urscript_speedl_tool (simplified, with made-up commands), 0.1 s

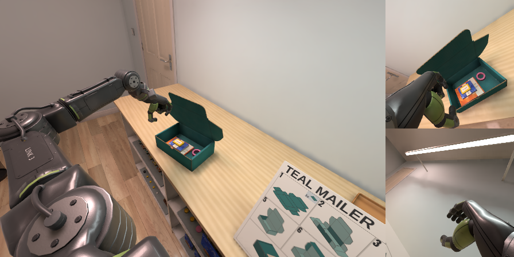R 507 218 -94, 14 43 89, 7 -90 42, 44, tips 14 17 124, 21 77 125, 4 77 125, -12 77 122, -27 80 109. L -135 391 617, 0 100 0, -66 0 -75, 28, tips 16 -17 107, 16 -77 107, 6 -44 74, -10 -40 66, -22 -39 59. Base. Head 49 36. Camera 1457, 0 58 81, 100 0 0

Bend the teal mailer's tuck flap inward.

right: speedl(in_tool([0.000, 0.000, 0.000, 0.00, 0.00, 0.00]), a=5)
right: rq_move(136)
right: set_thumb([0.000, 0.000, 0.000])
right: set_index([0.000, 0.000, 0.000])
right: set_middle([0.000, 0.000, 0.000])
right: set_ring([0.000, 0.000, 0.000])
right: set_little([0.000, 0.000, 0.000])
left: speedl(in_tool([0.045, -0.015, -0.007, 0.00, 0.00, 0.00]), a=5)
left: rq_move(180)
left: set_thumb([0.000, 0.000, 0.000])
left: set_index([0.000, 0.000, 0.000])
left: set_middle([0.000, 0.000, 0.000])
left: set_ring([0.000, 0.000, 0.000])
left: set_little([0.000, 0.000, 0.000])
set_base([-0.009, 0.042, 0.01])
set_head([0.00, 0.00])
